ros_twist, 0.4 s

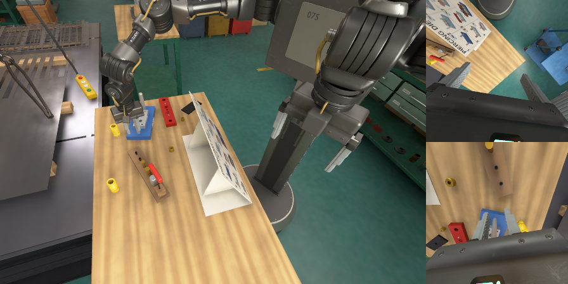R 577 -474 974, -1 0 -100, 95 -31 -1, 32. L 511 132 1317, 0 0 -100, 0 100 0, 110. Base. Camera 845 163 1635, -52 -40 -76, -67 74 6

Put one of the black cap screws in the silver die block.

right_twist: {linear: {x: 0.067, y: 0.076, z: -0.087}, angular: {x: 0.00, y: 0.00, z: 0.24}}
right_gripper: {position: 0.030}
left_twist: {linear: {x: 0.000, y: 0.000, z: 0.000}, angular: {x: 0.00, y: 0.00, z: 0.00}}
left_gripper: {position: 0.110}
cmd_vel: {linear: {x: 0.000, y: 0.000}, angular: {z: 0.000}}
